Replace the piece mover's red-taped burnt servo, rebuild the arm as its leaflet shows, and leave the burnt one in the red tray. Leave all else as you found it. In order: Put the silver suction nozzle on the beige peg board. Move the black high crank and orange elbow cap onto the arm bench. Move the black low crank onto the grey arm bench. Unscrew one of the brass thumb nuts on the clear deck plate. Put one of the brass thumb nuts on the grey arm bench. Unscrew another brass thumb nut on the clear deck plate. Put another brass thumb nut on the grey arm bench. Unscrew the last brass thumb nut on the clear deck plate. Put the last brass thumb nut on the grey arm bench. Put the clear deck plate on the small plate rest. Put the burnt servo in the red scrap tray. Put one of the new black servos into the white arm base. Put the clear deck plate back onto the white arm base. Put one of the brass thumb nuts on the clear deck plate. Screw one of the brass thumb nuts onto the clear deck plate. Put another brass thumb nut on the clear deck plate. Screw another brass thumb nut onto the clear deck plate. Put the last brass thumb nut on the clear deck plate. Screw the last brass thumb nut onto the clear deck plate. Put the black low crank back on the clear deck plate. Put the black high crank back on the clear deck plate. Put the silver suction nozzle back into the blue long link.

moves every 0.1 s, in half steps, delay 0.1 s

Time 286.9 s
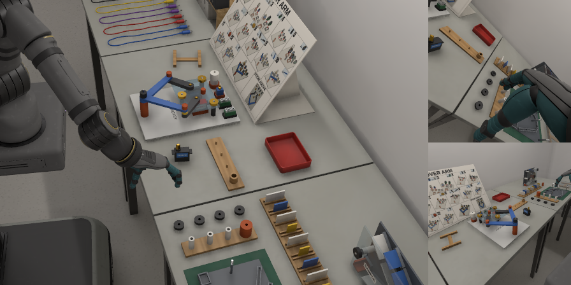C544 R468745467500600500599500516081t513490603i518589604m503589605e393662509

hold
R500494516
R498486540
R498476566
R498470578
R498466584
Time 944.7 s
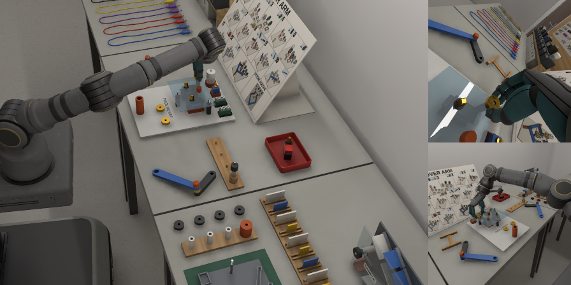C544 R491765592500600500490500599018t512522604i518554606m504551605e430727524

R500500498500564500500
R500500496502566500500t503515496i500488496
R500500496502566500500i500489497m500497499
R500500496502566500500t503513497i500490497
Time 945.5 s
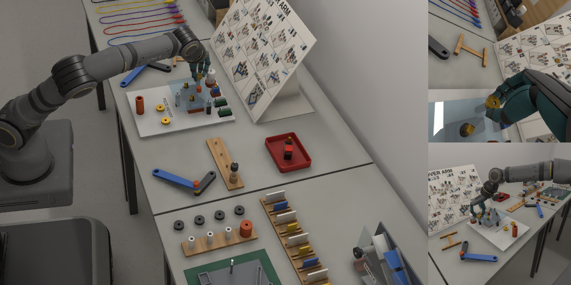C544 R491765591500600500551500586018t512522604i518554605m503551605e418712520

R500500498500566500500
R500500498500566500500
R500500498500564500500
R500498498500564500500
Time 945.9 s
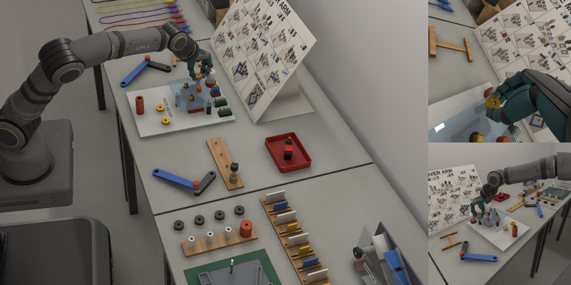C544 R491765591500600500578500563018t512522604i518554606m504551605e411705526

R500498500500564500500
R500498500500566500500
R500498500500566498500
R500498500500566498500
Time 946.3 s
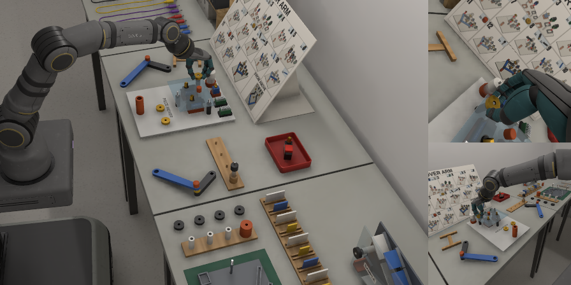C544 R491765591499600501594500534018t512522604i518554606m504551605e406703533

R500498500500566498500
R500498500500566500500t505516495
R500500500498566500500e516516534
R498498500498564500500
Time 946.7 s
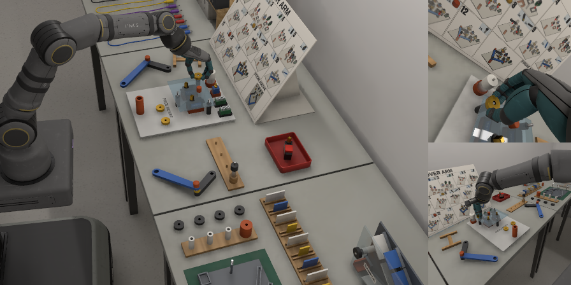C544 R491765591500600501600500500018t512522604i518554606m504551605e405703539

R498498500498564500500
R498498502500564500500
R500498502500566500500
R500498502500566500500
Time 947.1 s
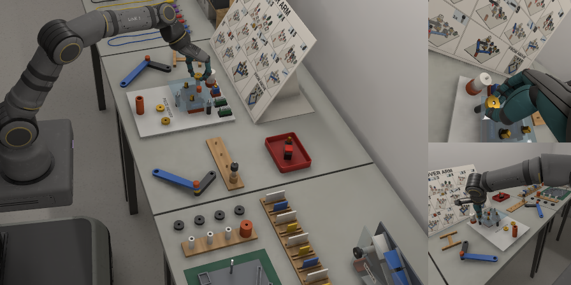C544 R491765591500600500594500466018t513522604i518554606m504551605e408706545

R500500502500564500500
R498500502500562500500
R498500502500552500500
R498500502500536500500
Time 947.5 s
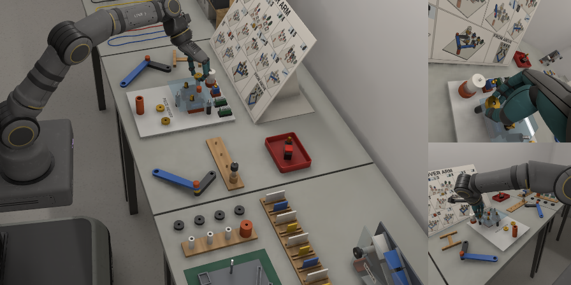C544 R491765591501600500575500434018t513522604i518554606m504551605e413713553

hold
hold
hold
hold
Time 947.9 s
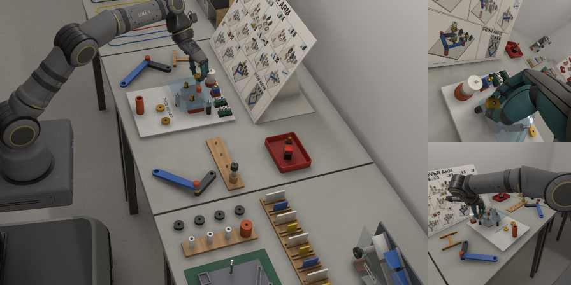C544 R491765591501600500566499425018t513522604i518554606m504551605e414715555

Rt503514497i499489496
Rt501506499i500495499m500499500
Rt500499500i500501500m500501500
Rt500499500i500501500
Rt500498500i500502500m500502500
Rt500498500i500502500m500502500
Rt500496500i500504500m500505500
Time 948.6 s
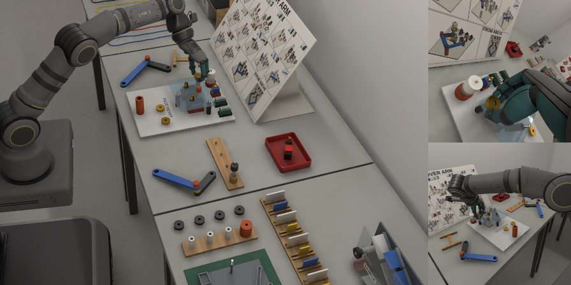C544 R491765591501600500566500425023t513520604i518557606m504554606e414715555

Rt500493500i500509499m500511499
Rt500496500i500507499m500511499
Ri500504500m500506500
hold
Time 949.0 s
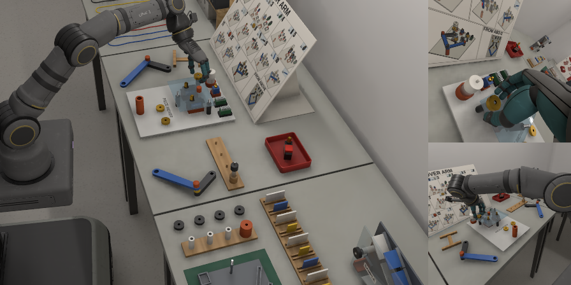C544 R491765591501600500567500425037t512515604i518564605m504565605e414715555

hold
Ri500499500
R502492498
R500484498
R500480498500486500500
R500478498500470500500
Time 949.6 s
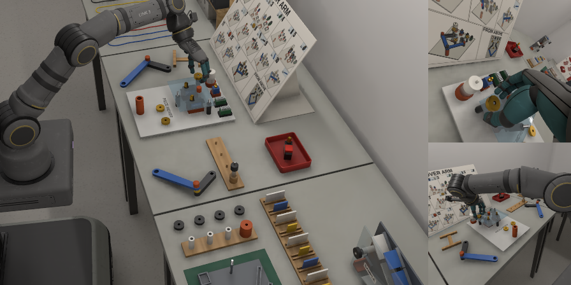C544 R491764591501600500567500425036t512515604i518564606m504564605e414715555

R500484498500446500500
R502488498500424500500
R500494500500410500500
R500498500500402500500
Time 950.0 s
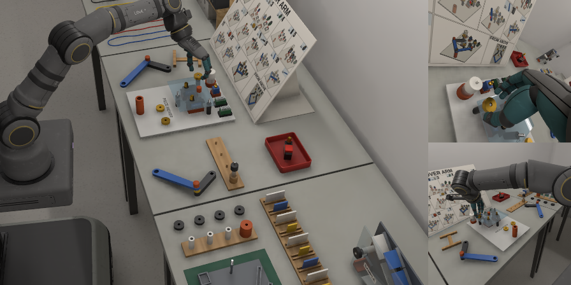C544 R491762591500600500581500442036t512515604i518564606m504564605e411710550

R500498500500400500500
R500498498500400500500
R500498498500400500500
R500498498502398500500
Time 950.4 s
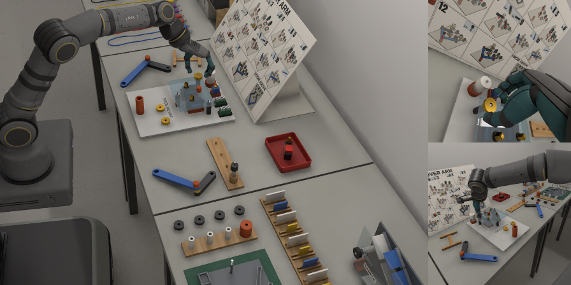C544 R491761591500600500599500490036t512515604i518564606m504564605e405703541

R500498498502398500500e514500436
R500498498502398500500
R502498498502400500500
R502496500502400500500
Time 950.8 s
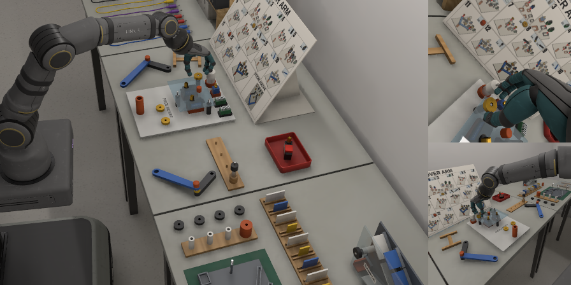C544 R490762591499600499591501542036t512515604i518564606m504564605e406702532

R502496498502398500500
R502496498504398500500
R500496498504398500500
R500498498502398500500
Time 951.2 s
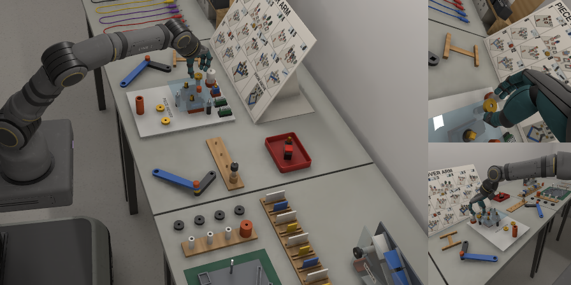C544 R490761592500600499557501582036t512515604i518564606m504564605e415708523

R500498498502398500500
R500500496500398500500
R500502496500410502500
R500504496500424502500
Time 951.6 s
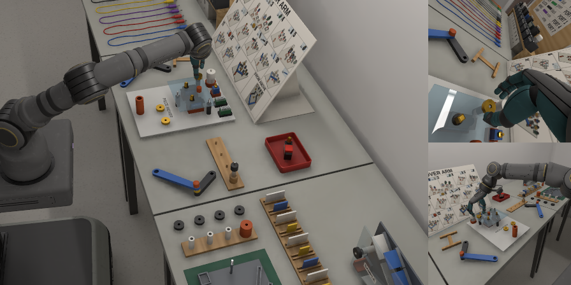C544 R490761591501600500506500600036t512515604i518564606m504564605e426720523

R500510498500448502500
R498518500
R498524500
R498524498
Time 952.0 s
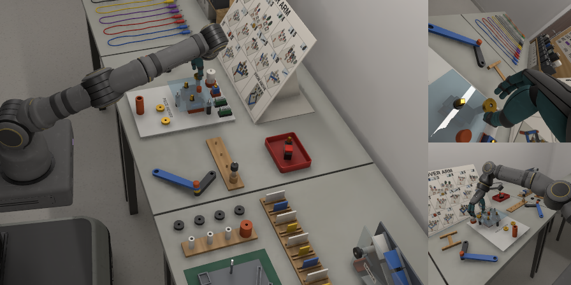C544 R491762591500600500473500596036t512515604i518564606m504564605e432730532

R500518498
hold
hold
hold
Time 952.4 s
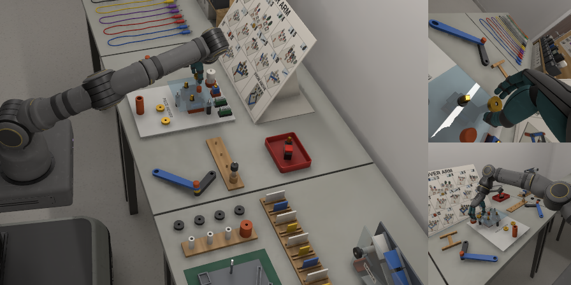C544 R490765591500600500471500596036t512515604i518564606m504564605e433731531

hold
Rt500502500i500497500m500498500
Rt500505500i500494500m500495500
Ri500494500
Rt500505500i500494500m500495500
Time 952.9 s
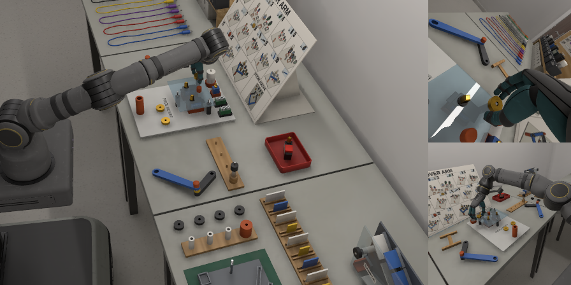C544 R490765591500600500471500596031t512518604i518560606m504561605e433731531

Rt500504500i500493500m500495500
Rt500504500i500494500m500495500
Rt500504500i500493500m500495500
Rt500499500i500498499m500495500
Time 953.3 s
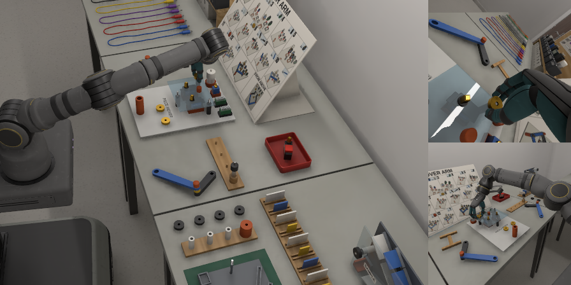C544 R490765591500600500471500596021t513521605i518554606m504555606e433731531

Rt500503499i500495498m500499499
Rt501510497i499492497m500498498
Rt502517496i499489497m500497498
Rt502518495i499488496m500495498
hold
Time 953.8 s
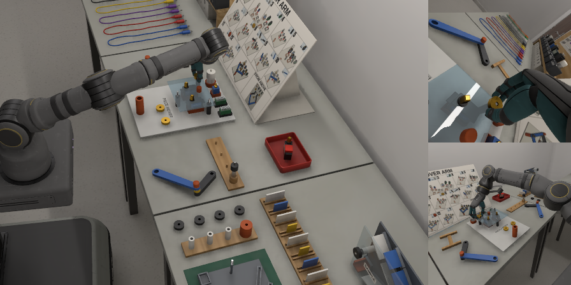C544 R490765591500600500471500596019t513522604i518553606m504555605e433731531

Rt501516495
hold
Ri499488496
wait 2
R500498498500506500500
R500498498500520500500
R500498500500538500500e482466452
R502498500500554500500
R502498500500564500500
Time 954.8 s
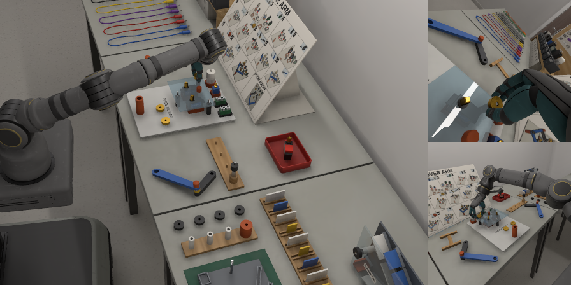C544 R490765591500600500479500598018t512523604i518552606m504555605e432729528

R502498500500568500500
R500498500502570500500
R502498500502570498500
R502496500502570498500
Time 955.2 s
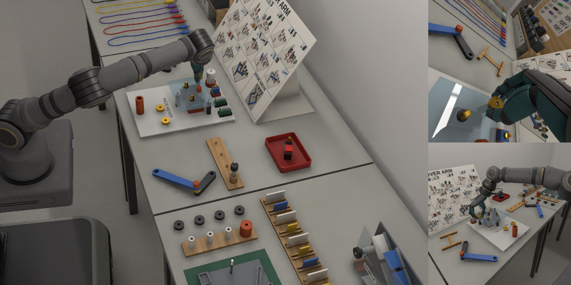C544 R490765592500600500518500598018t512522604i518552606m504554605e424718520

R502496500500570500500
R502496500500570500500
R502498500500570500500
R502498500500570500500
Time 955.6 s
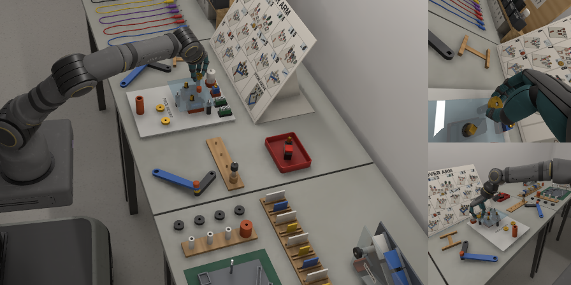C544 R490765592500600500548500588018t512522604i518552606m504554605e418711521

R502498500500570500500
R500498500500570500500
R500498498500570500500
R500496498500570500500
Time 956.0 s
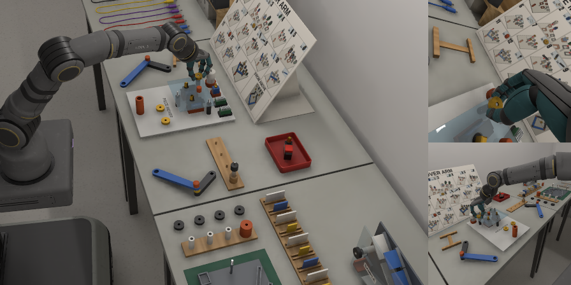C544 R491765592499600500579500561018t511522604i518552606m504554605e409704530

R502496498500570498500t504516495
R502496498500570498500
R502496498500570498500
R502496498500570498500
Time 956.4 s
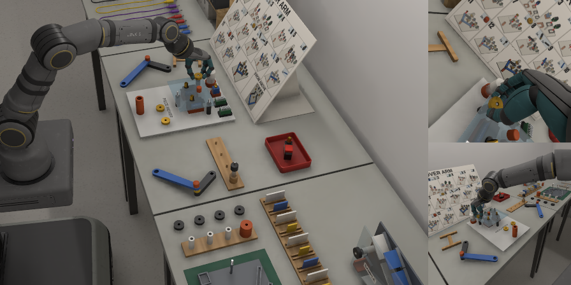C544 R491765592500600500594500533018t512523604i518552606m504555605e405702535

R502496498500570500500
R502498498500572500500
R502498498500572500500
R502498498500572498500
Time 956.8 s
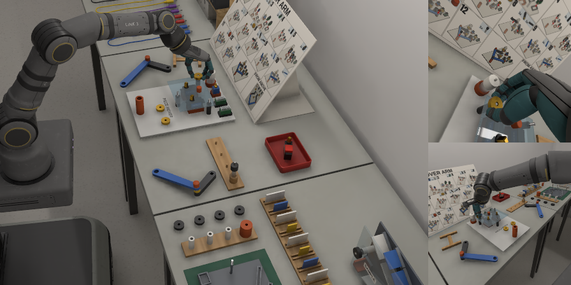C544 R491765592500600500600500492018t512523604i518552606m504554605e405704543

R500496498500570498500e524530538
R500496498500570500500
R500498496500570500500
R500498496500568500500
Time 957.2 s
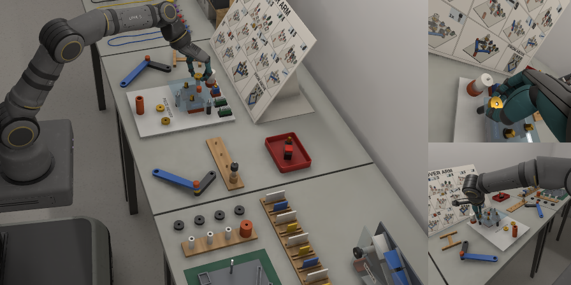C544 R491765592500600500592500460018t512523604i518552606m504554605e408707548

R500498496500564500500
R500498496500554500500
R500498498500536500500
hold
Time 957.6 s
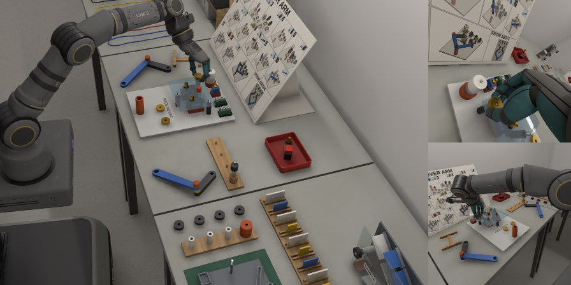C544 R491765592500600500573500431018t513523604i518552606m504554605e413714554

hold
hold
hold
hold
hold
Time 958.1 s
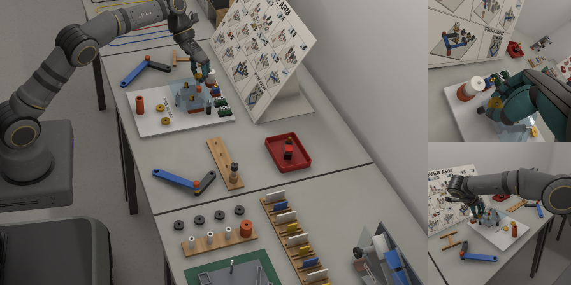C544 R491765592500600500567500425018t513523604i518552606m504554605e414716556

hold
R498496498
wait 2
Rt502514496i499489496
Rt501506499i499495499m500498500
Rt500499500i500501500m500501500
R500496498t500499500i500501500m500501500
Rt500498500i500501500m500502500
Rt500498500i500502500m500502500
Rt500495500i500504500m500504500
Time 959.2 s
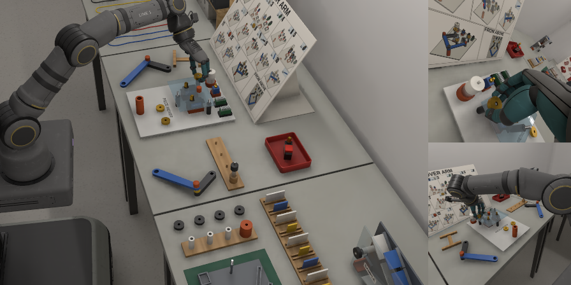C544 R491765592500600500567500425023t513521604i519555606m503556605e414716556

Rt500493500i499511499m500507500
Rt500495500i499509499
Ri499505499
hold
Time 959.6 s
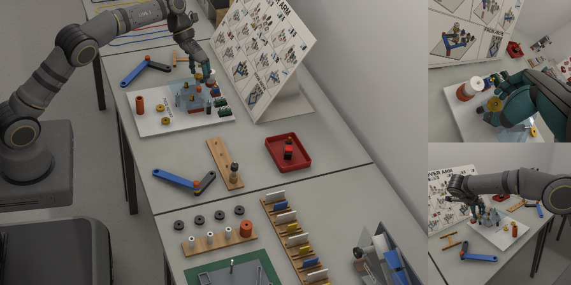C544 R491765592500600500567500425036t512515604i518564605m503563605e414716556

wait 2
R500492496
R500484496
R500478496500488500500
R498478496500470500500
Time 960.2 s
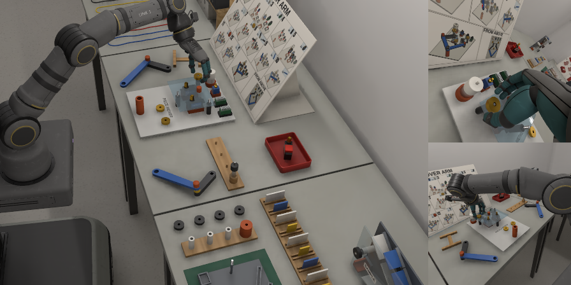C544 R491763591500600500567500426037t512514604i518564605m503564605e413716556

R498484498500446500500
R498490498500424500500
R500496500500410500500
R500498500500402500500
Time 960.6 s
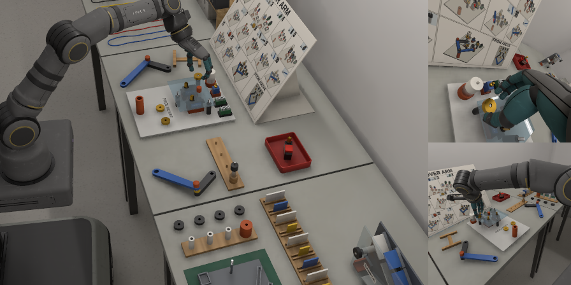C544 R491762591500600500585500447037t512514604i518564605m503564605e410711551

R500498500500400500500
R500498498500398500500
R500498498502398500500
R500500500502398500500
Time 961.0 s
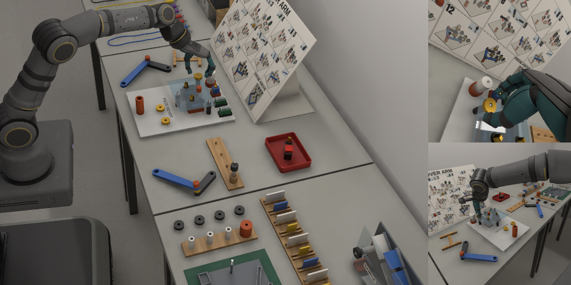C544 R491762591499600500600501497037t512514604i518564605m503564605e405704542

R500500500502400500500
R502500500502400498500e530508436
R502498500502400500500
R502496498502398500500
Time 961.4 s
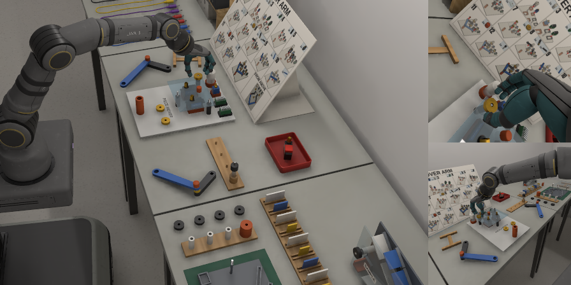C544 R491762592500600499584501554037t512514604i518564605m503564605e407703531

R502494498502398500500
R500494498502398500500
R500496498504398500500
R500498498502398500500
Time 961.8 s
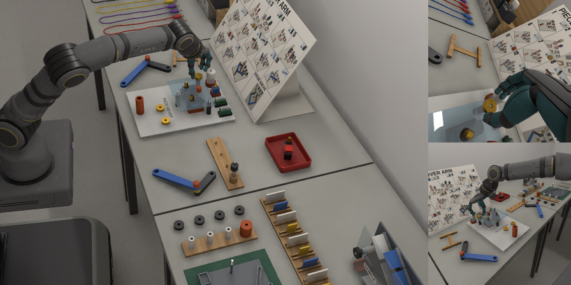C544 R491762592500600499551501586037t512514604i518564605m503564605e414708524

R500498498502398502500
R500498498502400502500
R500500498502410502500
R500504496500424500500
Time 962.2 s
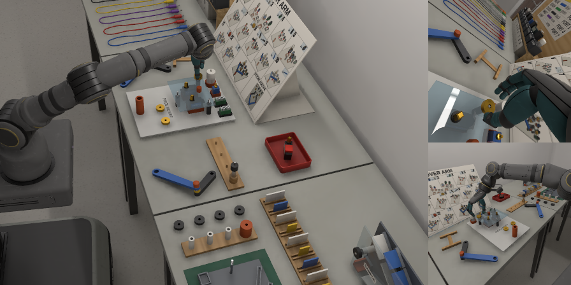C544 R491761592500600500500500600037t512514604i518564605m503564605e426720524

R500510496500448500500
R500516496
R500518498
R500518498
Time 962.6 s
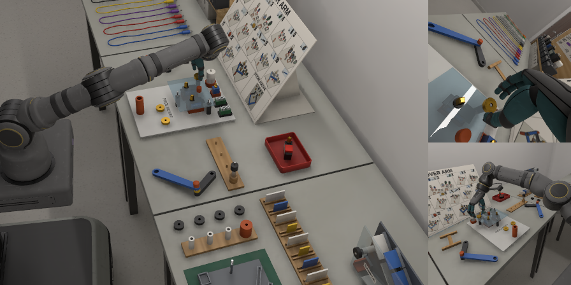C544 R491763591500600500472500596037t512514604i518564605m503564605e432731533

R498514500500498500500
hold
R500502498
hold
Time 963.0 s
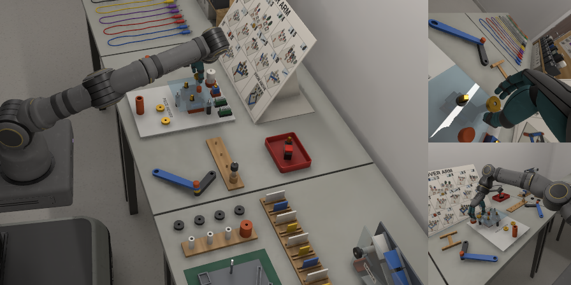C544 R491765591500600500471500596037t512514604i518564605m503564605e432731532

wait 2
Rt500505500i500496500m500495500
hold
Rt500505500i500496500m500495500
Rt500504500i500496500m500495500
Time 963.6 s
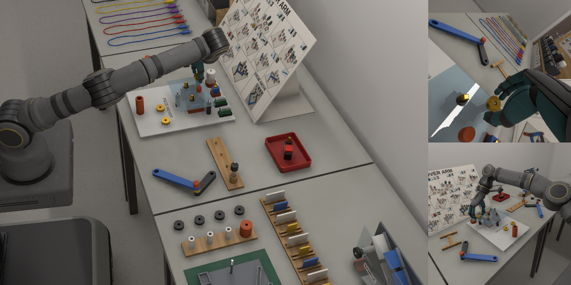C544 R491765591500600500471500596031t512517604i518561605m503561605e433731532

Rt500504500i500496500m500495500
Ri500496500m500495500
Rt500504500i500496500m500494500
Rt500499500i500496500m500499500
